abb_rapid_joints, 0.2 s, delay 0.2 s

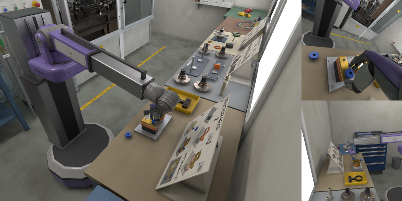R joints 8 86 287 23 -114 -141, 726 -37 954, 4 0 -100, -73 69 -3, 36, tips 14 22 121, 24 73 123, 6 74 123, -9 31 79, -18 32 70. Torso joints 711. Camera 1012 -617 1594, -37 69 -62, 86 50 4
MoveAbsJ [7.7,86.1,287.3,22.6,-113.6,-140.7], vmax, fine, tool0;
g_MoveTo 36.4;
Set_thumb [14.4,21.9,121.5];
Set_index [23.8,73.2,123.0];
Set_middle [6.4,73.5,122.7];
Set_ring [-8.6,31.5,78.6];
Set_little [-17.9,32.3,70.1];
Set_torso [711.5];

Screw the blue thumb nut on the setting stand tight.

MoveAbsJ [7.8,86.0,285.9,23.5,-112.9,-138.6], vmax, fine, tool0;
g_MoveTo 8.7;
Set_thumb [15.0,34.3,121.5];
Set_index [23.8,63.4,123.0];
Set_middle [6.3,61.1,122.8];
Set_ring [-8.4,31.1,77.7];
Set_little [-17.6,32.7,69.6];
